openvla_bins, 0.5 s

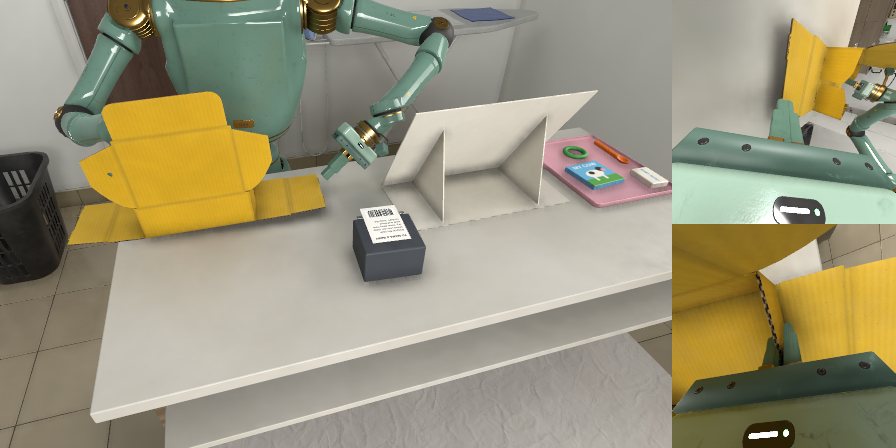R -431 -19 1001, 11 91 41, -98 16 -10, 2. L -22 -125 1085, -71 70 11, -65 -58 -50, 0. Base. Camera 1400, -1 -79 -62

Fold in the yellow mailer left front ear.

128 127 128 128 131 124 0 133 143 138 135 107 133 7 128 128 128
